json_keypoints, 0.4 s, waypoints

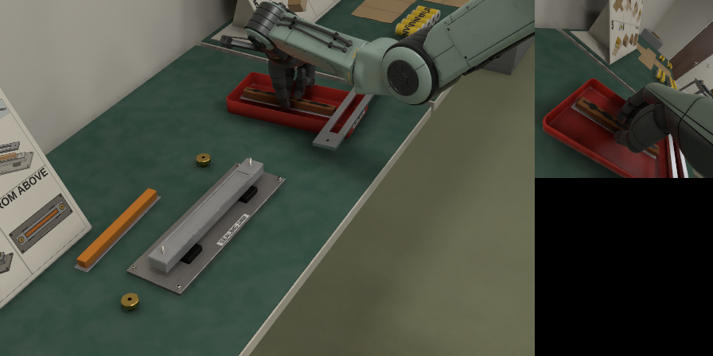R 756 -85 878, 0 0 -100, 37 -93 0, 14, tips 19 40 148, 31 73 150, 8 74 149, -13 52 68. Camera -263 871 1737, 60 -52 -61, -68 -74 -4
{"arm": {"points": [755.5, -85.4, 998.3, 749.7, -69.2, 878.3, 762.2, -101.1, 878.3], "thumb": [19.4, 40.4, 147.9], "index": [31.3, 73.2, 149.6], "middle": [7.8, 74.3, 149.0], "ring": [-13.5, 52.2, 67.7]}}

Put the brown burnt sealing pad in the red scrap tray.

{"arm": {"points": [755.5, -85.5, 995.5, 752.4, -75.7, 875.5, 759.9, -94.7, 875.5], "thumb": [21.3, 53.3, 144.1], "index": [30.3, 66.5, 147.7], "middle": [8.2, 69.8, 147.3], "ring": [-13.5, 52.3, 67.8]}}
